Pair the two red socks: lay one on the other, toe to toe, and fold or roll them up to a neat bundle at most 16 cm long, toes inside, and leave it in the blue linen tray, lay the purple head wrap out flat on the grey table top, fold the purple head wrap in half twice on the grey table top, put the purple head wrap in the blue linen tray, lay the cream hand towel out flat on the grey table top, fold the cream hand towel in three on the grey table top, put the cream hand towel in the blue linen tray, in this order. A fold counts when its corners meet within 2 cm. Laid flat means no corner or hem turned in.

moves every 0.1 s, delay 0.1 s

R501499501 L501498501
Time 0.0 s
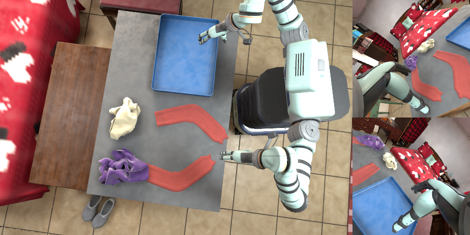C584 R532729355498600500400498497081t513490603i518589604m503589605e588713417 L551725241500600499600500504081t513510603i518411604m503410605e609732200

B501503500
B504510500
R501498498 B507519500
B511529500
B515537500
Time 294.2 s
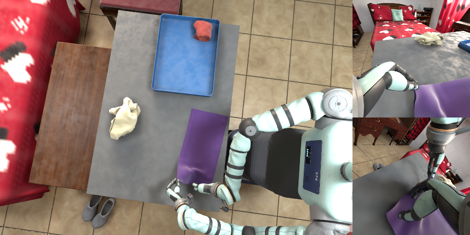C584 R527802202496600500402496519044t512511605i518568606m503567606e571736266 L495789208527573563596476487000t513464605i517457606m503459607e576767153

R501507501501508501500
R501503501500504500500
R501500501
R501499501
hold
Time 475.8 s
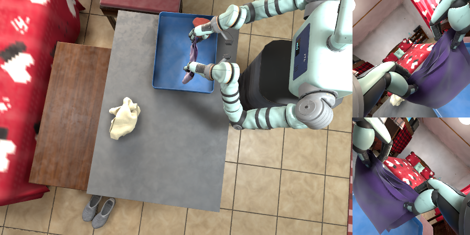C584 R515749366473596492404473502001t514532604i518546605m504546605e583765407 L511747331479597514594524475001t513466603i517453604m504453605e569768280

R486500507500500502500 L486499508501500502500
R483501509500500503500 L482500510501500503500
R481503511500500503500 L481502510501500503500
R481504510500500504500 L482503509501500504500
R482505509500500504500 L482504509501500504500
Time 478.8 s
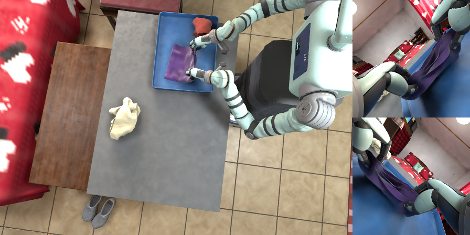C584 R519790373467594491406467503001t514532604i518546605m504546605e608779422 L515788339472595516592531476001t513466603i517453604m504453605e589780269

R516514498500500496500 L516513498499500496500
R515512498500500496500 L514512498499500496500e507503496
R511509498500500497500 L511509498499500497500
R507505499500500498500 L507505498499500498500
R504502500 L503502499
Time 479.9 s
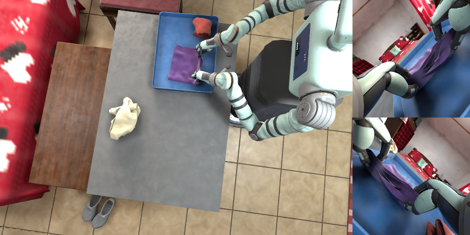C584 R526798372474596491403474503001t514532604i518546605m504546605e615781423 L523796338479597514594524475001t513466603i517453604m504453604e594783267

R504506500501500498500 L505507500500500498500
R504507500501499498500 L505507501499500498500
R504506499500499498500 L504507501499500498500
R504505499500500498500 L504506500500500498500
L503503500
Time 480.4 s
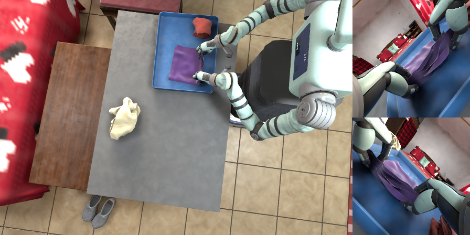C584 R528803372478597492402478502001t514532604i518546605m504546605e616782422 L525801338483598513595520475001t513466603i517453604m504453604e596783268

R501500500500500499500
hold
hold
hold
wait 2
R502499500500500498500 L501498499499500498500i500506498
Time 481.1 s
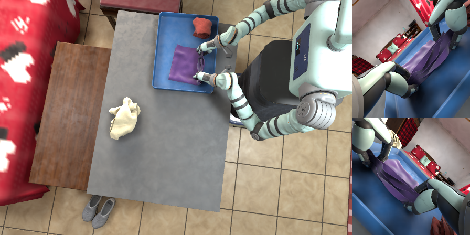C584 R529804372479598492402479502001t514532604i518546605m504546605e616782422 L525802338483598513595520475001t513467603i517453604m504453604e597784267

R503499500500500496500t500505498i500498499m499500499 L502498499498500495500t500497499i500502499m500499500
R503499500499500495500t499494500i500508500m499509500 L502498500498500495500t500507501i500493501m499492501
R502499500499500495500t499487501i500514501m500513500 L502497499498500495500t499515502i500487501m499488501
R502498500500500495500t499485501i500515501m500514501 L502497499499500495500t499515502i500486501m500489501
R502498500500500495500i500509501 L502498499499500495500i500491500m500493500
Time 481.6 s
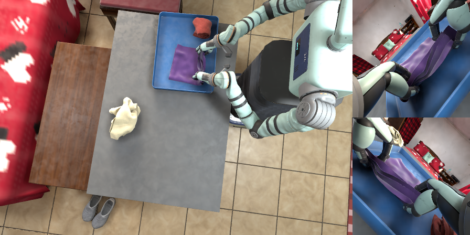C584 R530804372487599491401487502017t513525604i518555605m503555605e615782421 L526801338492599510596511475018t513475604i517445605m503444605e595783270

Rt500495500m500504500 L502498499
hold
hold
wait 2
R503499500499500497500 L502499499500500497500
R505499500498499494500 L504498499500501494500
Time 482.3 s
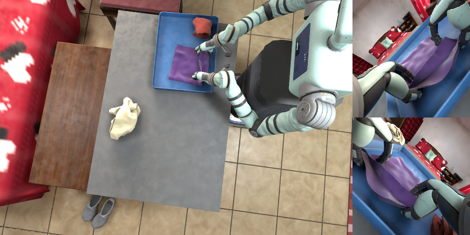C584 R530804372491599491400491502031t513518604i518561606m503561605e614782420 L526801337495599509596507475030t512482605i517439605m503439605e595783271

R506498501497499491500 L506498500501502491500
R506498501497499489500e492497498 L506498500501502488500e493497505
R505498500497499488500 L505498499500501487500e487494502
R505498500497499487500 L504498499499501487500e483492500
R504498499497499487500 L504497499499501487500
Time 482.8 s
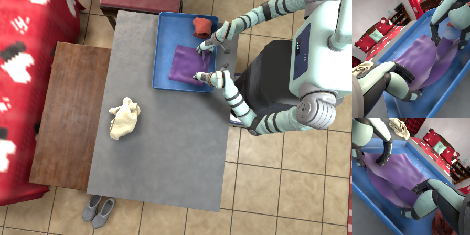C584 R534804372508599486400509500031t513518604i518561606m503561605e611781419 L529801337514599510596489472030t512482605i517439605m503439605e592782273

R503497500498500487500 L503497499499500487500
R503497500498500487500 L503497500498500487500e484492504
R502496500499499487500 L503497499498500488500e480489498
R502497500499500488500 L502497499498500488500
R502497499499500489500 L502497500498500489500
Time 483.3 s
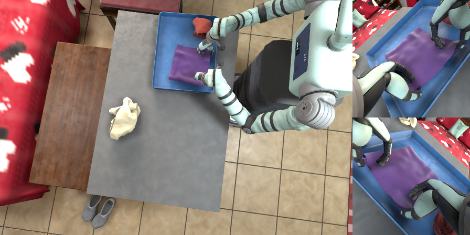C584 R536803372533593482406533499031t513518604i518561606m503561605e604779415 L531801337537592508590466472030t512482605i517439605m503439605e584778275

R502497499500500492500 L502497500498500492500
R502498500500500495500 L502497500499500495500
hold
hold
hold
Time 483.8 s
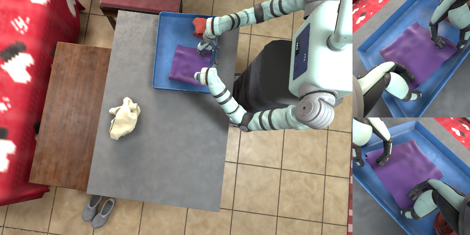C584 R538803372545587481411546498031t513518604i518561606m503561605e600777413 L532800337550587506584453473030t512482605i517439605m503439605e580776277

R500491500 L500492499
R499484500 L499485499
R499482500 L499482500
R499483500 L499483500
R500489501 L499489500
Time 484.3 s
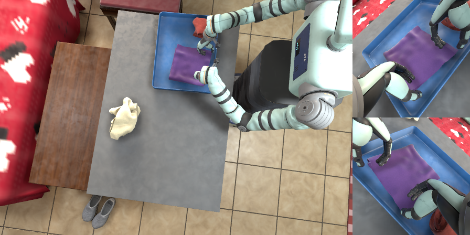C584 R537797372545587481411545498031t513518604i518561606m503561605e597775414 L531795337549587506585454473030t512482605i517439605m503439605e578775277

L500495500
hold
hold
R500497500500497500500t500505500i500494499m500495500 L498496500499504501500t500497499
R499496500501493501500 L495494501499508502500t500498499i500503500m500502500
R499495501501490502500i500494500 L491492501500512504500t500498500
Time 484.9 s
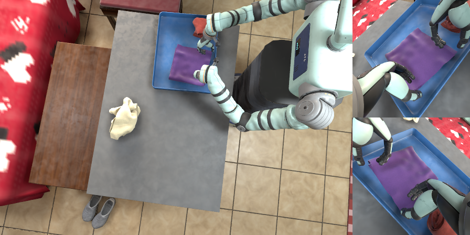C584 R537795372545587482411545497029t513518604i518560606m503560605e596774415 L531792337549587504584454471030t512482605i517439605m503439605e576773278

R499495502501488502500t500504500i500496500m500495500 L489491501500514506500i500502500
R498494502501487502500t500504500i500496500m500495500 L488491501500515506500
R498495502501486503500i500495500 L488492501500516506500
R499496502501487503500t500504500i500496500m500495500e497499498 L489493501501516506500
R500496501501487503500t500504500i500496500m500495500 L489494500501515506500
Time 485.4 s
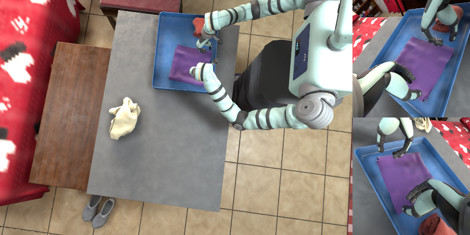C584 R535793373544590495412542477015t513525604i518552605m503552605e593772416 L524789338540591491577461450026t512480605i517441605m503441605e571769279

R500496501501487503500t500504500i500495500m500495500 L488494500501515506500
R499497501500488502500t500504500i500495500m500495500 L488495500502515506500
R499497501500488502500t500504500i500495500m500495500 L489496501502515506500
R500497501501488503500t500504500i500495500m500495500 L489496501502515506500
R501498501501488503500t500504500 L488497500503515506500
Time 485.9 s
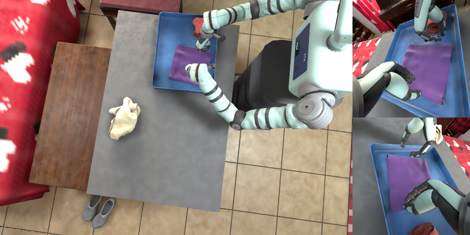C584 R534792374540592506419538456002t513530604i518545605m503545605e592771416 L516787338526595484563471428026t512480605i517441605m503441605e567766279

R501498501500488503500t500504500 L488498500503515506500
R501499501500489503500e502502497 L489499500504515506500
R502500501500489503500t500505498i500496498m500498499 L489500499504515506500
R502500501500489503500t501509497i499493498m500497499 L488500499504515505500
R501500501500489503500t501510496i499492497m500497498 L488501500504515505500
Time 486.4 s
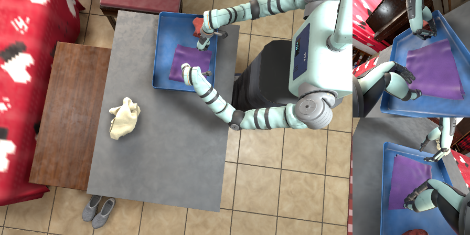C584 R533793375532594515428534439000t513534605i518543606m503542605e593772415 L509786339510598485541482411026t512480605i517441605m503441605e566764279

R501501501500489503500 L488502500505515505500
R501502501500489503500 L488503500505515505500
R502502501499489503500 L488505500505515504500
R502503501499490504500 L488505500506515504500
R501503501499490504500 L488505500506515504500
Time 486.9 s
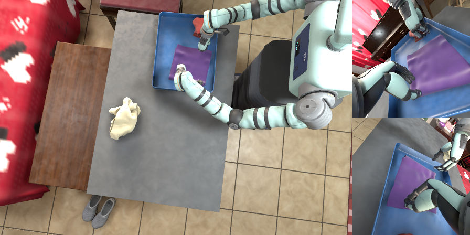C584 R533794376523595520441530425000t512536604i518542605m503540604e594773416 L501789339499600492514493401026t512480605i517441605m503441605e563761280

R501503501500490503500 L488506499506515504500
R502504501500491503500 L488506500506514503500
R502504500499492503500e504504496 L489506500505512502500
R501502500499494502500 L492504499504509502500
R501501501500496501500 L496503499503506502500
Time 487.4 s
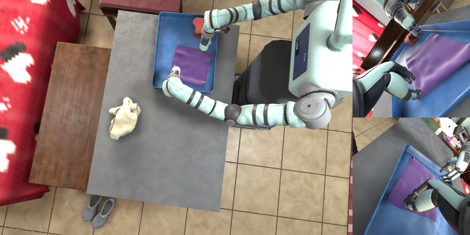C584 R533797376513597522454525415000t512536604i518542605m503540604e597775416 L494793340493600505487504401026t512480605i517441605m503441605e558755284

L499500500
hold
hold
hold
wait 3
L502498499
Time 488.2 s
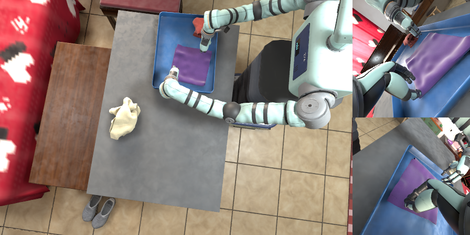C584 R533798376511597522457525413000t512536604i518542605m503540604e597775416 L493794340492599508482507402026t512480605i517441605m503441605e557753286

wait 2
R504504500500499501500 L501504500500501500500
R506509501500498501500 L501509501499501499500
R507510502 L501510502
R507510503500498500500 L501509502
R507511503 L501509502499500500500
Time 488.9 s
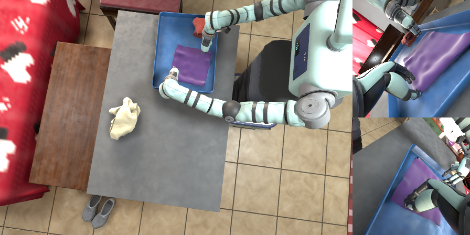C584 R534801377510597522458524412000t512536604i518542605m503540604e600776416 L493798340493599508481506402026t512480605i517441605m503441605e557752288

R506509502499499500500 L501509502499500499500
R504505501 L502505501
hold
hold
hold
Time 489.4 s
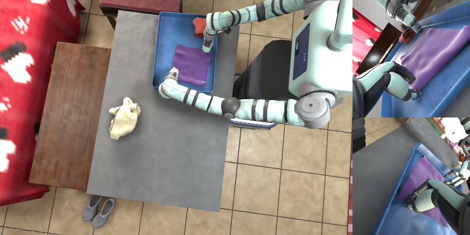C584 R536806378510597521460523411000t512536604i518542605m503540604e603778416 L493802341494600507481505402026t512480605i517441605m503441605e556750290

L501498499
R501499500
R501500500 L502500499
R501500500 L502501499
R501500499i499492497m500497499 L502501500
R501501499 L502500500
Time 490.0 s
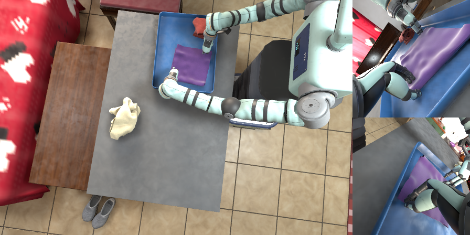C584 R536806378510597522460524411000t512536604i518542605m503540604e603778416 L492803341494600507481505402026t512480605i517441605m503441605e556750290

R501501500 L502501499
R501501500
Ri499493497m501498499
R500501500
Lt501501499
R501501501
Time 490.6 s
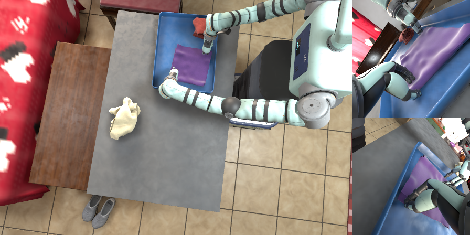C584 R536807377509597521460523411000t512534604i518539605m504540604e603778416 L493803341494600506481505402025t512479605i517441605m503441605e556749291

hold
Lt501501500
hold
Lt501500501
R500501500 Lt501497501i500504500m500505500
R498501498 L501500497
R497501497 L501500496t500496500i500504500m500505500
R497500497 L501500495t500496500i500505500m500505500
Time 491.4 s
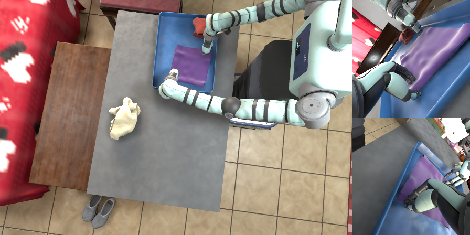C584 R536807377509597521460523411000t511534604i517539604m504540604e603778416 L492803341494600507481505402022t512478604i517444605m503444605e555749291

R497500496 L501501495t500496500m500505500
R497500496 L501501495t500497500i500505500m500505500
R498501497 Lt500496500i500506500m500504500
L502501497t500496500
Lt500495500i500502499
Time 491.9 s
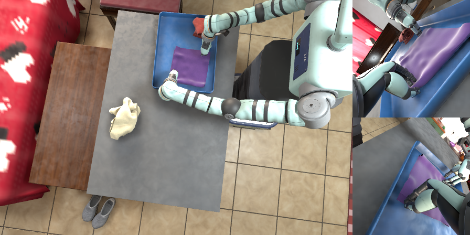C584 R534807375510597521460523411000t511534604i517538604m504540604e601778414 L492803339494600507481506402013t512474605i517447606m503451606e556750290

Lt501495499i500505498m500503499
Lt501491497i500508497m500504498
Lt501489496i500510497m500505498
Li500507498
R501500500
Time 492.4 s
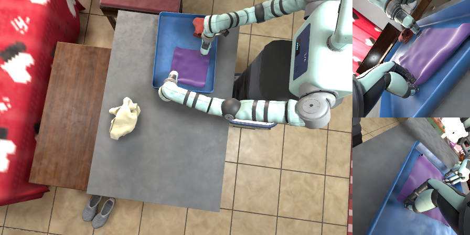C584 R534807375509597521460523411000t511534604i517538604m504540604e601778414 L492803338494600507481505402003t513470604i517454604m503454605e556750289

hold
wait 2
L502498500
L501496499
hold
hold
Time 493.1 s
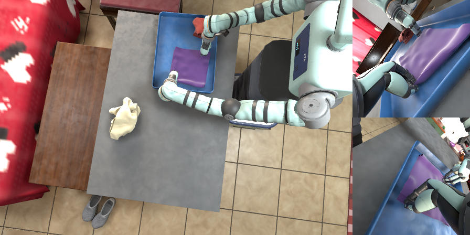C584 R534807375510597521460523411000t511534604i517539604m504540604e601778414 L492803338494600507481505402001t513469603i518455604m503455604e556750289

L502498500
hold
L502498499t501493498
R501497500 L502496498t501497499i500499500m500499500
R501492500 L503492496t500504501i500493501m500493501
R501488500 L503487497t500509501i500489501m500489501
R502485500 L502484498t500510501i500490501
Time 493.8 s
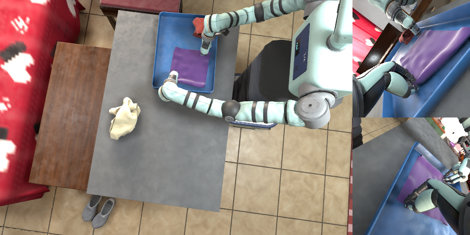C584 R534805375510597522460524411000t512535604i518540605m504540604e601777415 L492801337494600507481505402006t513470604i518451605m503451605e556751287

R502486500 L501483499t500507501
R501489500 L501485500t500503500i500498500
R501492501i499495498m500499499 L502488500
R501495501 L502492500
R501497500
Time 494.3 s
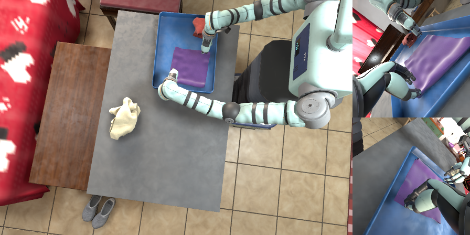C584 R534799376509597521460523411000t512535604i517541605m504540604e599776417 L492794337494600507481505402022t513478604i518444605m503444606e556751285

hold
L502498499
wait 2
R499497500500503500500t502508497 L502496500500496500500t500502500i500497500m500497500
R497495500498506499500t501496501i501506502m499510503 L504495501500492499500t500508500i500492500m500492500
R496494500497510499500t501472503i501530503m499533504 L506494501499488498500t500513500i500486500m500487500
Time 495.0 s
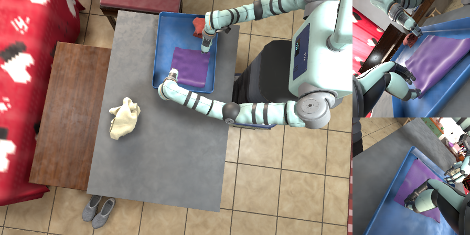C584 R534799376510597521458524412000t512535604i517541605m504540604e598775417 L492793337494600506484505402023t513478604i518443605m503443606e557752285

R496494501496513499500t500458500i502542500m499542502e500501496 L507493500499485497500t500517500i500483500m500483500
R496494501496514498500t501460498i500536498m501539498 L507493500500484497500t500519500i500482500m500482500
R495494501496514498500i499525496 L508493501500484497500t500517500i500482500m500481500
R495495501495513499500i499514496 L508494501500484497500t500516498i500487499m500485499
R496495501495513500500 L507495500501484497500i500492498
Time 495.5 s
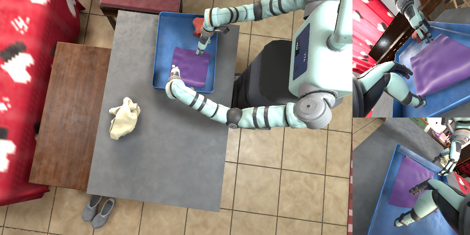C584 R531796376517598511439519423077t513494604i518580607m503586606e598775416 L495790337497600504512504401069t513501605i518419606m503420606e562759280

R496495501496514500500 L508496499501484497500t500505499
R496496501496514500500 L508496499501483497500i500497499
R496498501495513501500e505505493 L508497499501484497500
R496498501495513501500 L508498499501484497500
R497498502495514501500 L509499499501484497500
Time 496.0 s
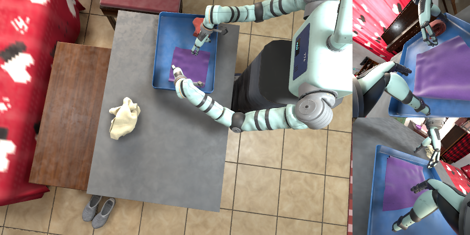C584 R528795376519598497421513439081t513490603i517585605m504590605e600777414 L499788337502600505542504409081t513511603i518413605m503411605e567766276

R497498502495514501500e506502503 L509499499502484498500
R496500502495513501500e505500509 L509499499502484498500
R496500502495513502500 L509500498502484498500
R497500502495514503500 L509502498502484498500
R497500501495514503500 L509502498502484498500
